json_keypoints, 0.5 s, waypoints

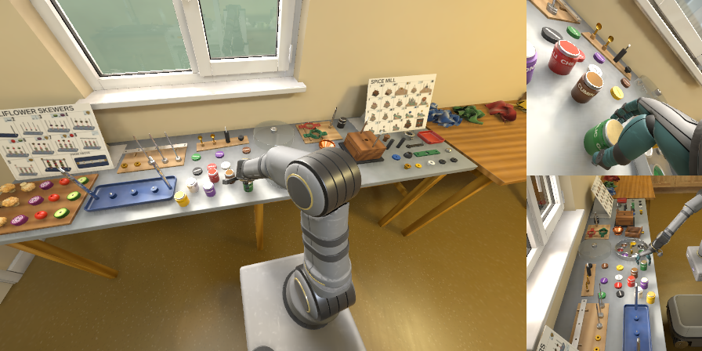R 495 112 45, 0 0 -100, 99 -17 0, 55, tips 12 6 105, 18 73 106, 3 73 105. Base. Camera 16 143 635, 64 -13 -75, -20 -98 0
{"arm": {"points": [495.9, 111.8, 164.8, 458.6, 118.3, 45.0, 532.2, 105.5, 44.6], "thumb": [12.2, 5.7, 105.0], "index": [17.7, 72.9, 105.7], "middle": [3.4, 73.1, 105.3]}, "base": [0.0, 0.0, 0.000]}

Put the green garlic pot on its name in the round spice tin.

{"arm": {"points": [495.9, 111.8, 164.9, 463.7, 117.4, 45.0, 527.1, 106.4, 44.7], "thumb": [12.3, 8.7, 105.0], "index": [17.7, 66.5, 105.7], "middle": [3.5, 63.6, 105.4]}}
